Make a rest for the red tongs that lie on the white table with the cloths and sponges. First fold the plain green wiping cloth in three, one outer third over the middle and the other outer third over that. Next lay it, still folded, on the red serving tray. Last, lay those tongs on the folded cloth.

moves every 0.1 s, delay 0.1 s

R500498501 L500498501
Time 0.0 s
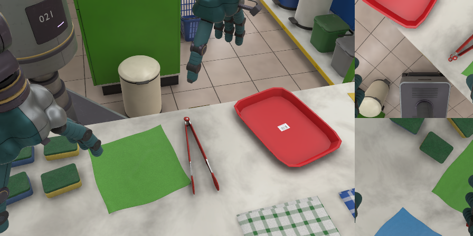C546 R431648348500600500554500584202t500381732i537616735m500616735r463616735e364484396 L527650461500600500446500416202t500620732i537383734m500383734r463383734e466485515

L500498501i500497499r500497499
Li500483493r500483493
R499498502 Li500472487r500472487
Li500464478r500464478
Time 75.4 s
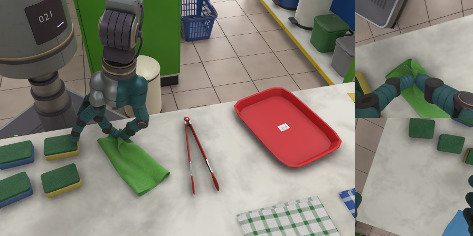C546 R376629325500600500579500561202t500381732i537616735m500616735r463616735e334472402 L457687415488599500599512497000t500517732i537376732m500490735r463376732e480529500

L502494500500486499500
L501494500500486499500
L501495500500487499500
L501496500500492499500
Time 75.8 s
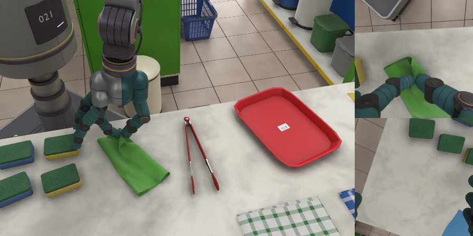C546 R376629325500600500579500561202t500381732i537616735m500616735r463616735e334472402 L458686414489599498598511518000t500517732i537376732m500490735r463376732e478525500

hold
hold
hold
L499498501500500500500
hold
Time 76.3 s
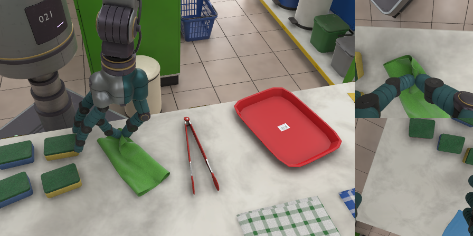C546 R376629325500600500579500561202t500381732i537616735m500616735r463616735e334472402 L459685414490599497596510525000t500517732i537376732m500490735r463376732e477523499

hold
L502497502500494500500
L504496502500488500500
L505495502500485500500
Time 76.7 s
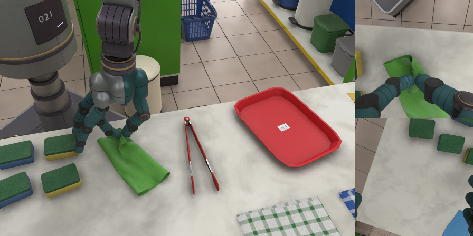C546 R376629325500600500579500561202t500381732i537616735m500616735r463616735e334472402 L459685414490599497595510530000t500517732i537376732m500490735r463376732e477523499

L505496503500485499500
L505496503500486499500
L504496503500486499500
L505495502501486500500
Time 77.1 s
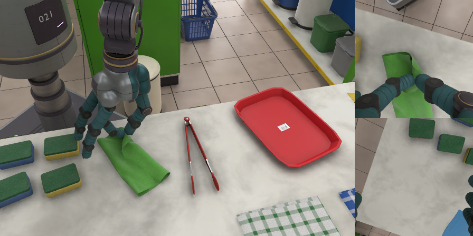C546 R376629325500600500579500561202t500381732i537616735m500616735r463616735e334472402 L461684414492600495586509549000t500517732i537376732m500490735r463376732e475519499

L504495502501485500500
L505495502501486500500
L504496502500487499500
L503497502500492499500
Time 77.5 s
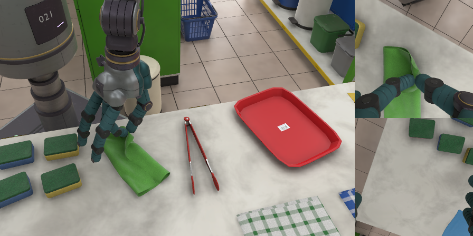C546 R376629325500600500579500561202t500381732i537616735m500616735r463616735e334472402 L463683414493600494574509566000t500517732i537376732m500490735r463376732e473516498

hold
hold
hold
hold
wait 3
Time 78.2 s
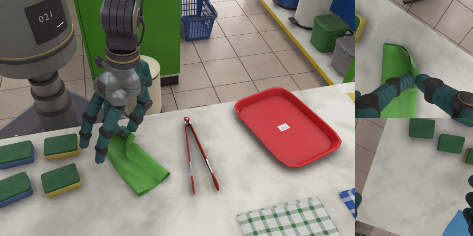C546 R376629325500600500579500561202t500381732i537616735m500616735r463616735e334472402 L464683414494600494571508570000t500517732i537376732m500490735r463376732e472515497

hold
L500498502500499500500
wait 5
L497499501499508501500
L494501501499516501500
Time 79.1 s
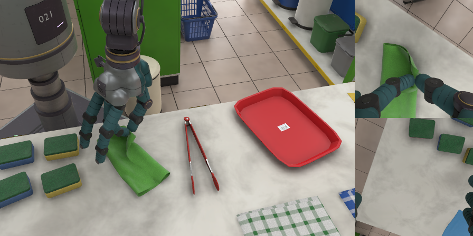C546 R376629325500600500579500561202t500381732i537616735m500616735r463616735e334472402 L464683415494600494571508570000t500517732i537376732m500490735r463376732e473515498

L493502501499520501500
L493502501499519501500
L492502500499519502500
L493502501499519502500
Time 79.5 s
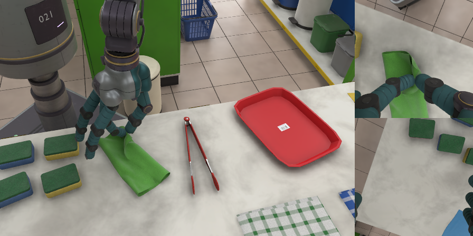C546 R376629325500600500579500561202t500381732i537616735m500616735r463616735e334472402 L461684414491599495587510548000t500517732i537376732m500490735r463376732e476520499

L494503501499519502500
L494503501499519502500e509521503
L495505502499519502500e509522503
L496504502499519502500e507521501
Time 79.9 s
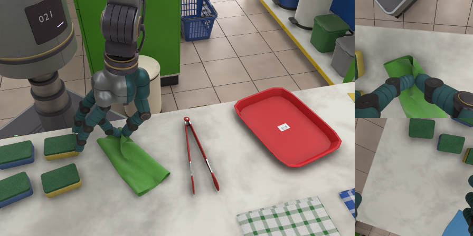C546 R376629325500600500579500561202t500381732i537616735m500616735r463616735e334472402 L458685414487599498596513525000t500517732i537376732m500490735r463376732e479525501

L495505502499519502500e505519500
L496505502499517501500e504519499
L497502501499511501500e503515499
L499500501
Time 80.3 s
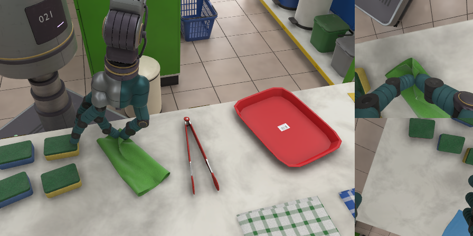C546 R376629325500600500579500561202t500381732i537616735m500616735r463616735e334472402 L457688415485599501599515498000t500517732i537376732m500490735r463376732e481532501

hold
hold
hold
L498498501500500500500t500477489i500497499m500535480r500497499
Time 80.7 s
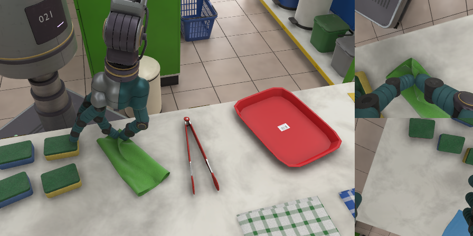C546 R376629325500600500579500561202t500381732i537616735m500616735r463616735e334472402 L457688414484599501599516495000t500517732i537376732m500490735r463376732e482533502

L497497501t500488494i500483491m500518489r500482491
L496495501t500502499i500478488m500496497r500473484
L496492501t500509500i500472483m500488499r500473483
L496489501500500499500t500511501i500476483m500487500r500479485
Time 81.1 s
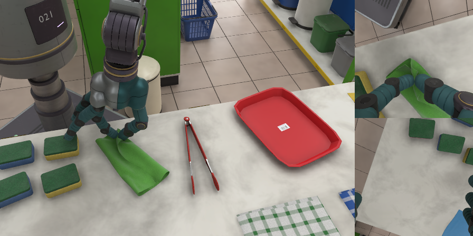C546 R376629325500600500579500561202t500381732i537616735m500616735r463616735e334472402 L456688414484599501599516495000t500516731i537361725m500488734r463359724e481532501

L497486501500500498500t500508501i500485487m500490502r500486489
L499479500500498497500t500503500m500497501
L502473497500494496500i500495496
L510474487500488496500t500499500
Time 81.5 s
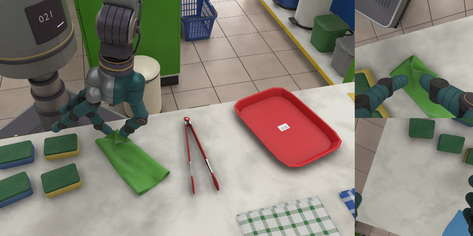C546 R376629325500600500579500561202t500381732i537616735m500616735r463616735e334472402 L455683414486599500599514496021t500526732i537341712m500476734r463337708e480527501

L519482477501482497500
L526492468501479498500i500497497
L528499465501478498500i500499499
L528501463501478498500
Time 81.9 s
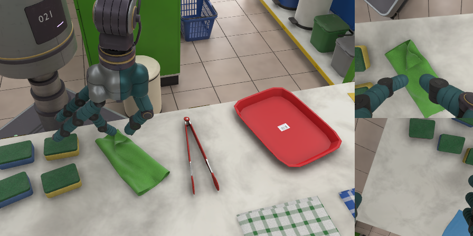C546 R376629325500600500579500561202t500381732i537616735m500616735r463616735e334472402 L462676406491600499598509518020t500525732i537336707m500477734r463336707e476523498

L528501463500477497500i500497497
L528502464500478496500i500497497
L527504466499480496500
L522508471499486496500
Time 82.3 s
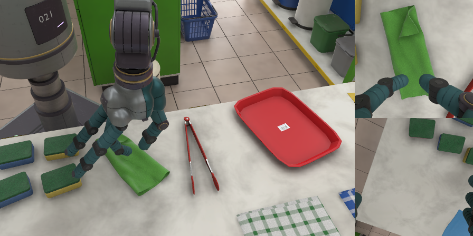C546 R376629325500600500579500561202t500381732i537616735m500616735r463616735e334471402 L473677391493600499587507549020t500525732i537338709m500477734r463336707e470533488

L517511478499493496500
L508508489
L503502497498500497500
L501498501
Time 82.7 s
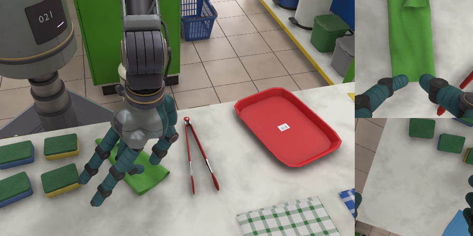C546 R376629325500600500579500561202t500381732i537616735m500616735r463616735e334471403 L480681381495600500580504560020t500525732i537338709m500477734r463336707e464544481

hold
hold
L499508501500500499500
L499517502501500499500
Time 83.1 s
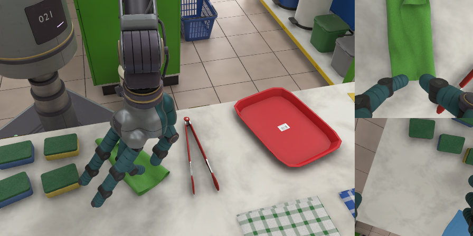C546 R376629325500600500579500561202t500381732i537616735m500616735r463616735e334471402 L481681381497600498580504560020t500525732i537338709m500477734r463336707e464542481

L498522503501500499500
L499518502
L499513502500500498500
L499509502
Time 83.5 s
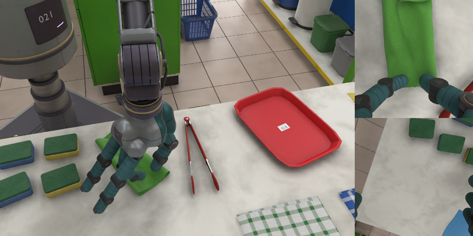C546 R376629325500600500579500561202t500381732i537616735m500616735r463616735e334471402 L481689381498600499580502560020t500525732i537338709m500477734r463336707e462548479

L498505501
hold
hold
L500499502
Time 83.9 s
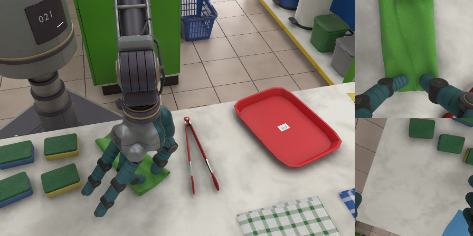C546 R376629325500600500579500561202t500381732i537616735m500616735r463616735e334471402 L480692381499600500580501560020t500525731i537338709m500477734r463336707e461550478

Lt500501501
L501499502t500508501m500494500
L502499503t500515500m500489500
L503499505t500523500m500484500
L504499505t500527499m500484500
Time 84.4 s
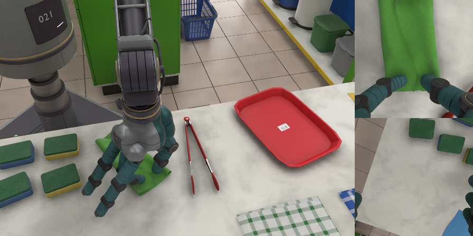C546 R376629325500600500579500561202t500381732i537616735m500616735r463616735e334471402 L481692381500600500580501560030t500530732i537338709m500472734r463336707e461550478

L504499505t500523499m500488500
L504498505t500516499m500492500
L503498505t500507500i500498498m500499500
L504498505t500491500i500500499m500511498r500502502
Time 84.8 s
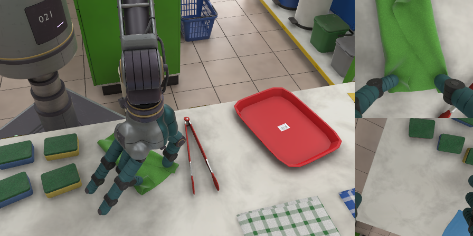C546 R376629325500600500579500561202t500381732i537616735m500616735r463616735e334471402 L482692383499600499580501560072t500557731i537338709m500456734r463336707e462549479

L504499505t500479498i500503503m500525494r500506505
L504498505t500471495i500506505m500535489r500510509
L502498504t500477495i500509507r500510508
Lt500504503i500492493m500478506r500494494
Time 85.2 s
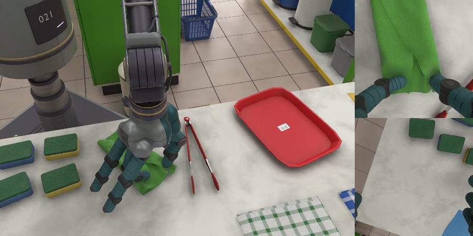C546 R376629325500600500579500561202t500381732i537616735m500616735r463616735e334471402 L484692384499600499580501560032t500540729i537344714m500480728r463342712e464549480

Lt500514505i500490491m500466510
hold
Lt500508502i500496496
Lt500505501
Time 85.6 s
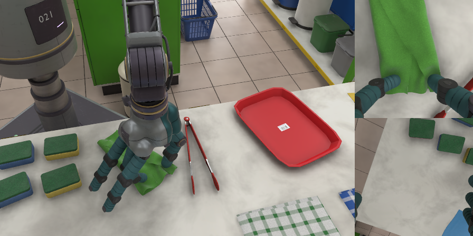C546 R376629325500600500579500561202t500381732i537616735m500616735r463616735e334471402 L484692384499600499580501560056t500543731i537338708m500459734r463337707e464549481

Lt500504500
Lt500504500
L500498502
L500497502500500500500
L500496501
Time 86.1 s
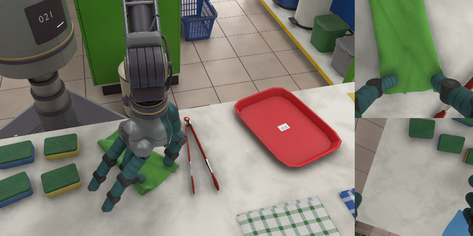C546 R376629325500600500579500561202t500381732i537616735m500616735r463616735e334471402 L484691384500600500580501560064t500548732i537336707m500456734r463336706e464549480

L500494501t500500501
L501491502t500499500
L502487504t500498500e503500502
L505483506
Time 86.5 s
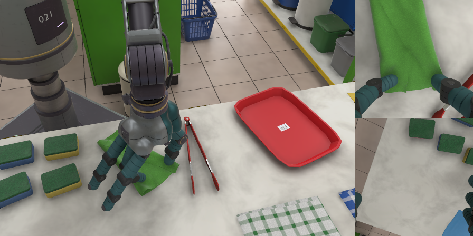C546 R376629325500600500579500561202t500381732i537616735m500616735r463616735e334471402 L485690385500600500580501560064t500549732i537336707m500456734r463336706e464548481

L508481508499500501500
L508484507
L507489507
L503495505
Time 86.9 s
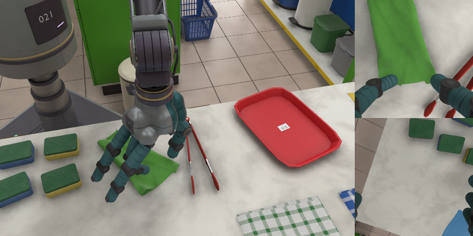C546 R376629325500600500579500561202t500381732i537616735m500616735r463616735e334471402 L488684387499600498580502560063t500548732i537336707m500456734r463336706e467542484

hold
hold
hold
L502500500500498500500t500495500m500504500
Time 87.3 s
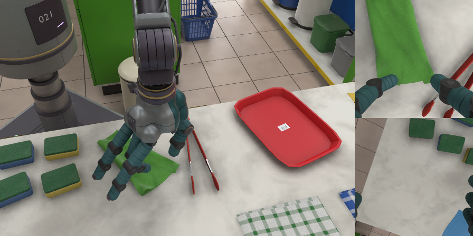C546 R376629325500600500579500561202t500381732i537616735m500616735r463616735e334472402 L488683387499600499580502560063t500548732i537336707m500456734r463336706e468542485

L504503499500496500500t500490500m500510500
L505506499500494500500t500488500m500512500
L503507499500494500500t500488500m500512500
L503506500t500488500m500512500
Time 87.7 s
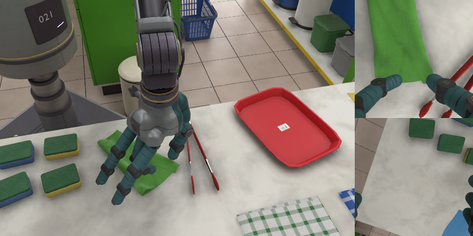C546 R376629325500600500579500561202t500381732i537616735m500616735r463616735e334471402 L490685387498600499576502565043t500538732i537336707m500466734r463336706e467545484

L502506500500498499500t500492500m500506500
L501507501t500493498i500503503m500509497r500503503
L499508501t500498500i500499500m500502500r500499500
L500507501t500498499i500499500m500502499r500499500
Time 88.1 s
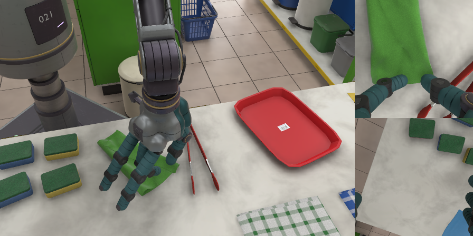C546 R376629325500600500579500561202t500381732i537616735m500616735r463616735e334471402 L491689386499600500574501567022t500527731i537337708m500477733r463337707e466549483

L500506501t500490497i500504503m500514495r500506505
L500504502t500499501i500500499m500500501r500501500
Lt500499500i500499499m500501500r500500499
Lt500491497i500505505m500512496r500504504
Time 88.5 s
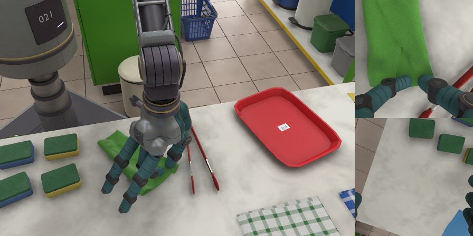C546 R376629325500600500579500561202t500381732i537616735m500616735r463616735e334471402 L491692386499600499574501567013t500523730i537337707m500481733r463338708e466551482

Lt500501500i500499500m500501500r500498499
Lt500495499i500506505m500506499r500505504
Lt500512503i500497497m500483505r500497497
L501498503t500517503i500495495m500482503r500494494
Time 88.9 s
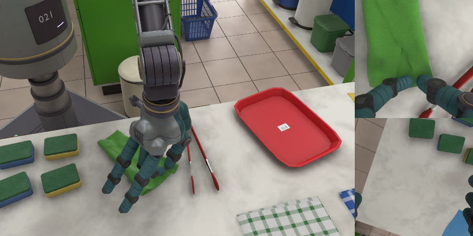C546 R376629325500600500579500561202t500381732i537616735m500616735r463616735e334471402 L491692386499600499574501567004t500519729i537343713m500487731r463343713e466551482

L502498504t500519503i500494494r500496496
L503499505t500515502i500494494r500494494
L503499505t500510501i500494494
L503500505t500507501i500493494r500493494
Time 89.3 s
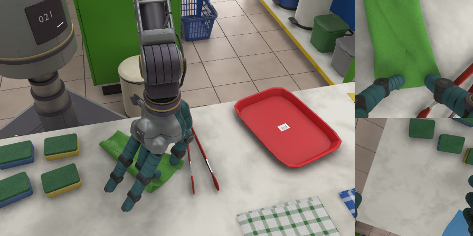C546 R376629325500600500579500561202t500381732i537616735m500616735r463616735e334471402 L492691387499600499574501567039t500537732i537343713m500469734r463344714e466550483

L502500505t500503500m500501500r500492493
Lt500495499i500496496m500506498r500495496
Lt500489497i500504503m500513496r500502501
Lt500485496i500510508m500518494r500508507
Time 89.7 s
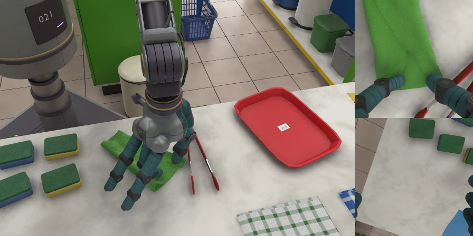C546 R376629325500600500579500561202t500381732i537616735m500616735r463616735e334472402 L493692388500600500574501567036t500537731i537340710m500473733r463339710e467550483

Li500509507m500513496r500510508
L500498501t500504503i500486488m500487504r500493494
hold
Lt500508503i500485487
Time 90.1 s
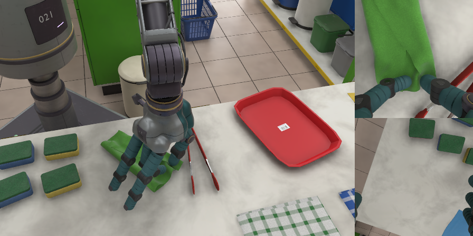C546 R376629325500600500579500561202t500381732i537616735m500616735r463616735e334471402 L493692388499600499574501567022t500528730i537344714m500478732r463342712e467550483

Lt500506502i500496496
L497499500t500505501
L492500497500500499500t500505501r500499499
L488500494
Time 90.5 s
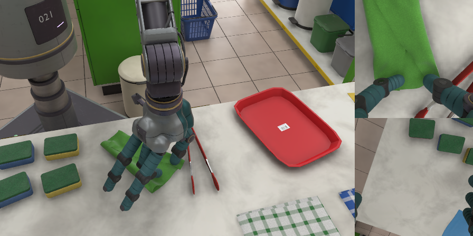C546 R376629325500600500579500561202t500381732i537616735m500616735r463616735e334471402 L492691387499600499574501567036t500534732i537336706m500469734r463336707e467550483

L485500493
L486500494500500500500
L486500494
L488496496t500499500
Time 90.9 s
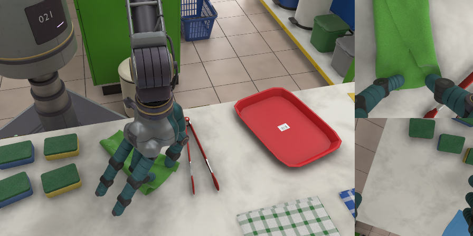C546 R376629325500600500579500561202t500381732i537616735m500616735r463616735e334472402 L487691384501600500574500567039t500537732i537336706m500469734r463336707e464550480

L492491499
L496486501t500498500
R500497502 L499483501t500498500
L498487501
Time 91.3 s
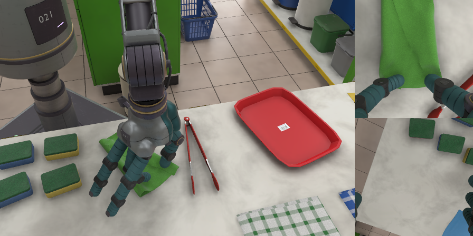C546 R376629325500600500579500561202t500381732i537616735m500616735r463616735e334471402 L485688383501600500574500567038t500535732i537336706m500469734r463336706e462548480

L499492501
hold
hold
hold
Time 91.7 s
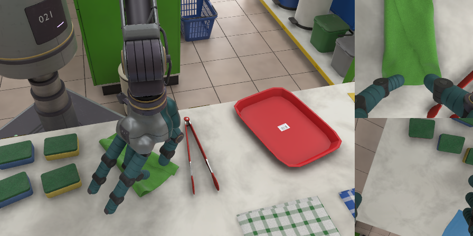C546 R376629325500600500579500561202t500381732i537616735m500616735r463616735e334471402 L485686383500600500574500567037t500534732i537336706m500469734r463336706e463545480

L498498505500499500500t500496500m500503500
L497497508500497500500t500491500m500508500
L497497510500496500500t500488500m500511500
L497497509500496500500t500489500m500511500
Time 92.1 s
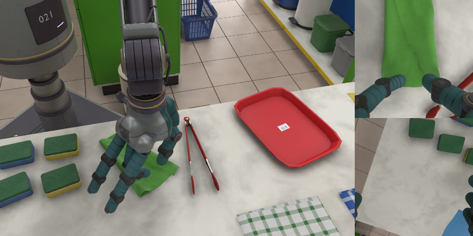C546 R376629325500600500579500561202t500381732i537616735m500616735r463616735e334471402 L484686384500600500573500569026t500529732i537336706m500474734r463336706e463544480

L497497509500496500500t500494498i500503503m500509497r500503503
L497497508500496500500t500498500i500500501m500501500r500501500
L497497506t500497499m500503499
Lt500490496i500504503m500514495r500503503
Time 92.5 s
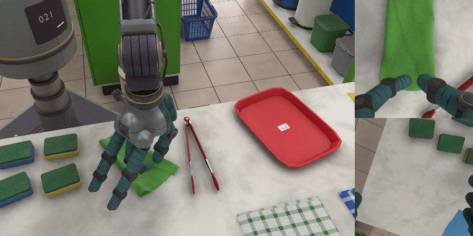C546 R376629325500600500579500561202t500381732i537616735m500616735r463616735e334471402 L483686387501600499569500573010t500521731i537336707m500483733r463339710e464540482

L499498502501500501500t500501500i500499499m500499501r500495495
L500498502t500495498i500499499m500506498r500496497
Lt500503502i500494494m500494503r500495495
Lt500499500i500497497m500502499r500501500
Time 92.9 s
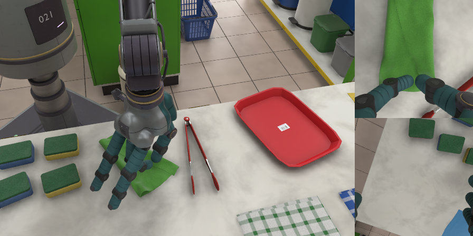C546 R376629325500600500579500561202t500381732i537616735m500616735r463616735e334471402 L483686387500600500568500573000t500517730i537341711m500489732r463338709e464540482

Lt500495499i500501501m500508497r500508506
L500499501t500502502i500496496m500496502r500498498
L501504502499498500500t500503502i500494494
L503509503499497500500i500494494
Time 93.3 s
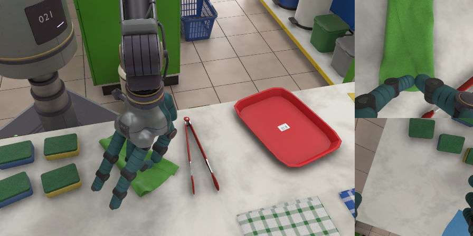C546 R376629325500600500579500561202t500381732i537616735m500616735r463616735e334471402 L483686387500600500568500573001t500517731i537343713m500487733r463340709e464541482

L504510504499496500500i500496496
L503508503499497500500i500496497
L502507503499497501500i500496497
L502506503i500494494
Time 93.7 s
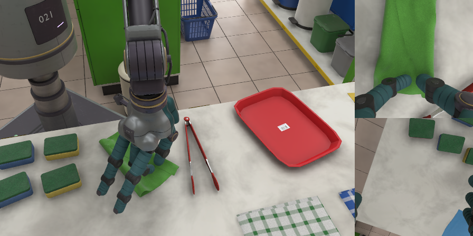C546 R376629325500600500579500561202t500381732i537616735m500616735r463616735e334471402 L484690388500600499565501576007t500519732i537344714m500483735r463336706e465543482

Li500494494
L500500502i500494495
L500500502500499499500t500502500
hold
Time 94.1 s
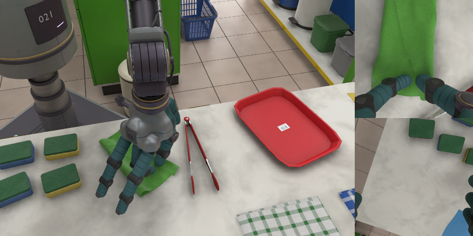C546 R376629325500600500579500561202t500381732i537616735m500616735r463616735e334471402 L485692388499600499563501577006t500518731i537335706m500483735r463336706e465545482

Lt500503501
hold
Lt500513500
hold
Lt500514500
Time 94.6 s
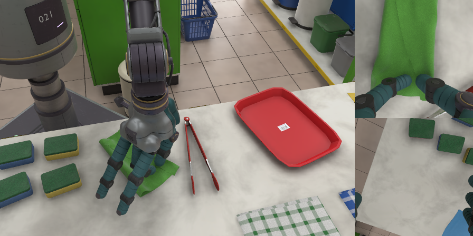C546 R376629325500600500579500561202t500381732i537616735m500616735r463616735e334471402 L485692388500600499563501578008t500520731i537335706m500483735r463336706e465544482

Lt500516501
Lt500517502
Lt500518501
Lt500515501
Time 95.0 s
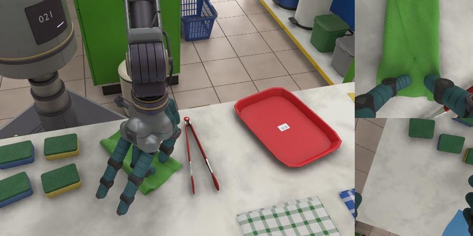C546 R376629325500600500579500561202t500381732i537616735m500616735r463616735e334471402 L485692388500600499563501578025t500537731i537335706m500483735r463336706e465544482

hold
hold
hold
hold
hold
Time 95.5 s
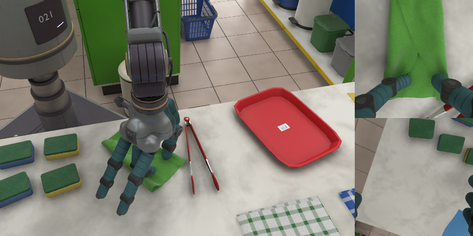C546 R376629325500600500579500561202t500381732i537616735m500616735r463616735e334471402 L485692388500600500563500578038t500549731i537335706m500483735r463336706e465544482

L499499501501501500500
hold
L499499501500500500500
hold
hold
